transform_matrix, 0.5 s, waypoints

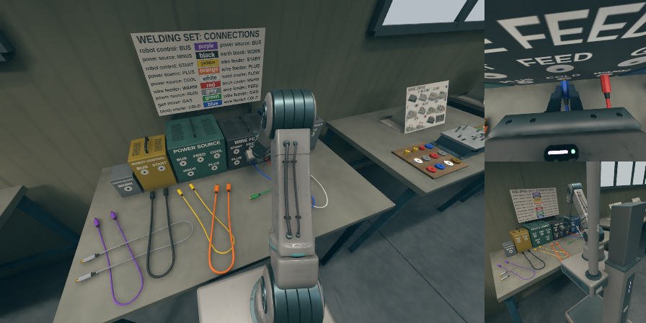R 642 -123 59, 49 3 -87, 4 -100 0, 14. Base. Camera 2 126 680, 71 -21 -67, -29 -96 0
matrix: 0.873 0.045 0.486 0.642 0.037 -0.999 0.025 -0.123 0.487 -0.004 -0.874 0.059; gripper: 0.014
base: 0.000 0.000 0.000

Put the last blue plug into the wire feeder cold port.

matrix: 0.866 0.041 0.499 0.659 0.036 -0.999 0.020 -0.123 0.499 0.000 -0.866 0.059; gripper: 0.000
